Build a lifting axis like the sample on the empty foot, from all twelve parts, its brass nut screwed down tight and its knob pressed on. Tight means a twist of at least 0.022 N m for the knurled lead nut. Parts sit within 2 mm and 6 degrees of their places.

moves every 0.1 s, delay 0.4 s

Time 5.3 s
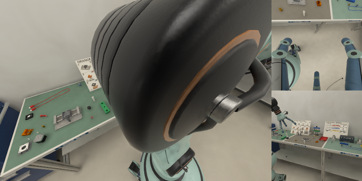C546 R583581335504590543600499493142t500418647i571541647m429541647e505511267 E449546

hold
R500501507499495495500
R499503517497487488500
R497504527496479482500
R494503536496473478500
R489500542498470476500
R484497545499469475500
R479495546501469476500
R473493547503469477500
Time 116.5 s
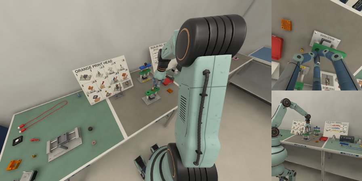C548 R544630377500600498407499464002t500493646i511506647m493504646e540521305 E469548

Rt500488499i508505499m490505499
Rt500490500i506504500m492504500
Rt500494500i502501500m495503500
Ri499499500
R500499500
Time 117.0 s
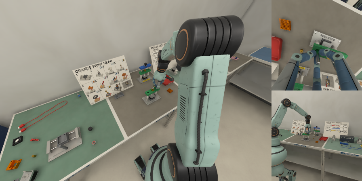C548 R544630378500600498407499464010t500489647i514508647m490506647e540521305 E469548

R500490500
R500480500
R500472499
R498467499t500498500i502501500m497502500
R495470501503501499500
R491476505507501499500t500498500
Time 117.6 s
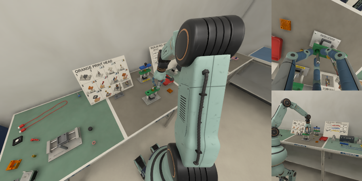C548 R544629378500600498407499464022t500480647i517510647m484509646e540520304 E469548

R482479516514501499500
R474479529520502500500
R469479538525502501500
R466479541528502504500
R461475542529501506500
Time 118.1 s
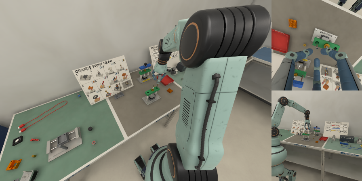C548 R542614379501600503406502465027t500479647i519511647m481511646e539516296 E469548

R457471540528500508500
R452467537527499511500
R449466532524499513500
R446468527521498514500
R443474520516498514500
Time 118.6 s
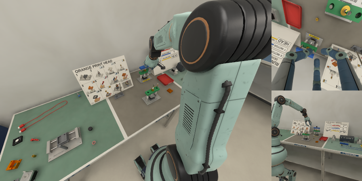C548 R522600402497586551405513472028t500478647i519511647m481511646e535513289 E469548

R446488510506498512500
R451503499496497508500
R459519487487498503500
R468529479480499500500
R477530476479499497500
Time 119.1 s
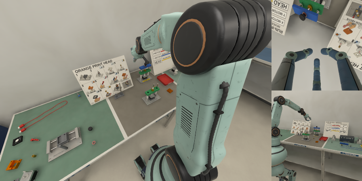C548 R494583417479560577404500473028t500478647i519511647m481511646e530515291 E469548

R485528474479499495500
R489526469477500494500
R491526464474500492500
R492524461473501490500
R493521460474501489500
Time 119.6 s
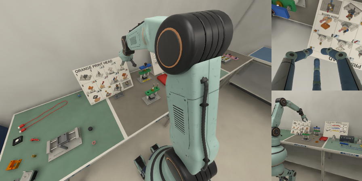C548 R476595407477580556404491473028t500478647i519511647m481511646e525519297 E469548

R490518466477501489500
R488517475481502491500
R489517487488501494500
R492516496
R496510500
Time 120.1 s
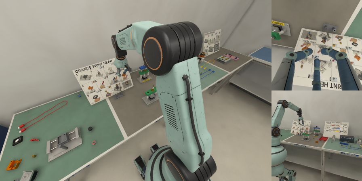C548 R472608386493599515403496478028t500478647i519511647m481511646e517525304 E469548

R499503501499501500500
hold
R500500501500500500500
R500500500
hold
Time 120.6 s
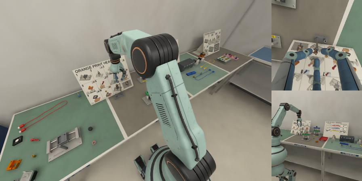C548 R467615381500600500402500479028t500478647i519511647m481511646e512531309 E469548

hold
hold
R500509500
R500519500
R500527500
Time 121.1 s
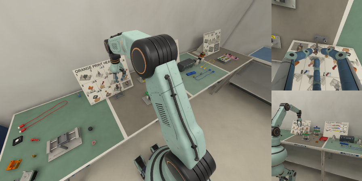C548 R467615381500600500402500480028t500478647i519511647m481511646e512531309 E469548

R500530500t500506500i495498500m504498500
R500526500
R500519500t500506500i495497500m504497500
R500509500t500506500i495497500m504497500
Rt500506500i496497500m504497500
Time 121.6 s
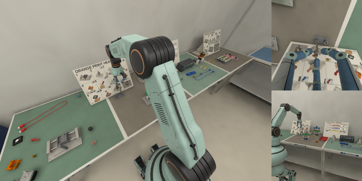C548 R467624381500600500402500480028t500478647i519511647m481511646e511533310 E469548

Rt500506500i495497500m504498500
Rt500506500i495497500m504498500
Rt500506500i495497500m504498500
Rt500500499i500499499m504497500
R500501500m504497500
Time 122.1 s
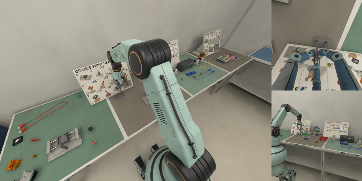C548 R467631381500600500402500480009t500489647i511507647m488507647e510535312 E469548

Rt500506497i494496496m503498498
Rt500512496i487493494m508496495
Rt500514494i484492492m510495493
R500498500i486491492m511494493
R499490500t500510495
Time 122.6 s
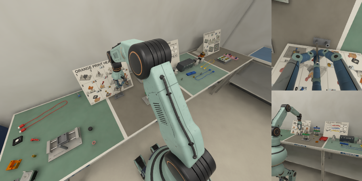C548 R467631381500600500402500480005t500491647i511506647m491505647e510535312 E469548

R500478500t500511494i485490491m512493492
R501464500t500510495i486490492m511494493
R504452499500501500500
R514449496500504500500t500511494i485490491m512494492
R527450494500507500500t500512493i483489489m514493491
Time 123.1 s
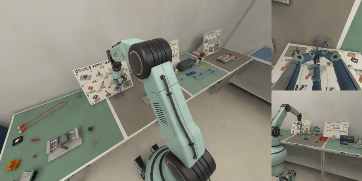C548 R467628381500600500402500480002t500493647i509506647m491505646e510534312 E469548

R540462491500510500500t500513492i482488488m515492490
R550474488500513500500t500514492i481488487m516492490
R555486487499515500500t500513493
R558493486499516499500i482488488
R559499487500516499500
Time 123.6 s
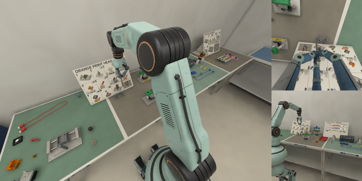C548 R478602378500600501401500490002t500494647i509506648m491505646e519523302 E469548

R558502487500515499500
R554505487499514499500
R548508489499513499500
R533510493500509499500
R519511496500505499500
